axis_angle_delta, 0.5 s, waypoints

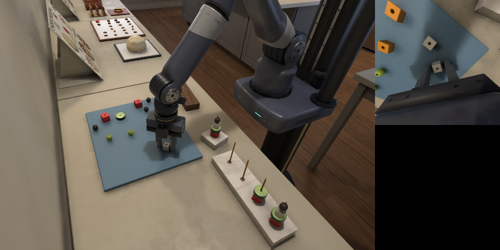R 525 59 27, 0 -1 -100, -77 64 0, 37. Base. Camera 714 554 590, -35 -66 -66, -90 43 5

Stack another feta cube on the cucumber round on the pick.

position: -0.1 0.1 -0.3; rotation: 0.99 -0.12 0.04 0.4; gripper: 3.4
